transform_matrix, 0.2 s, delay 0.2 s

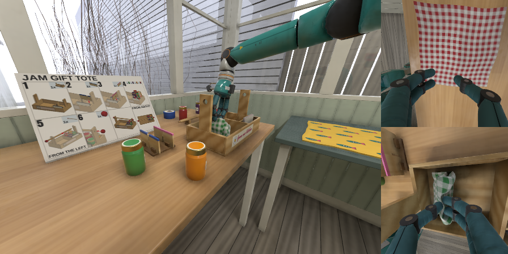R 448 -502 100, 0 28 -96, 0 -96 -28, 0, tips 0 -11 146, 12 4 147, -12 5 147. L 423 296 131, 0 0 -100, 100 -1 0, 35, tips 0 26 145, 12 -26 147, -12 -25 146. Base. Head -46 20. Camera 173 -67 242, 66 -67 -34, -72 -70 0
right matrix: 1.000 -0.002 0.005 0.448 -0.003 -0.960 0.281 -0.502 0.004 -0.281 -0.960 0.100; gripper: 0.000; thumb: 0.000 -0.011 0.146; index: 0.012 0.004 0.147; middle: -0.012 0.005 0.147
left matrix: 0.007 1.000 -0.004 0.423 1.000 -0.007 0.001 0.296 0.001 -0.004 -1.000 0.131; gripper: 0.035; thumb: 0.000 0.026 0.145; index: 0.012 -0.026 0.147; middle: -0.012 -0.025 0.146
base: 0.000 0.000 0.000
head: -0.799 0.348

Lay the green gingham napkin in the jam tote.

right matrix: 1.000 -0.003 0.001 0.447 -0.003 -0.980 0.199 -0.516 0.000 -0.199 -0.980 0.087; thumb: 0.000 0.001 0.140; index: 0.012 -0.006 0.143; middle: -0.012 -0.004 0.142
left thumb: 0.000 0.027 0.145; index: 0.012 -0.025 0.146; middle: -0.012 -0.025 0.147
head: -0.797 0.349
